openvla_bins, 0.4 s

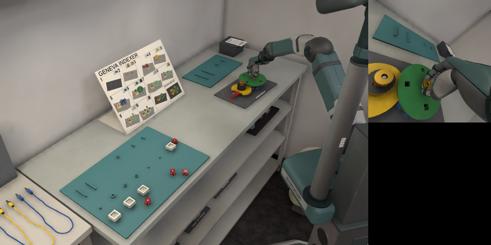R 358 -245 1813, 1 76 66, -28 -63 73, 19, tips 13 29 124, 23 63 125, 5 63 124. Base. Camera 960, -1 -80 -60

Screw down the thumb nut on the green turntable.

128 128 128 123 134 151 11 129 128 128 128 128 128 128 128 128 128 128 128
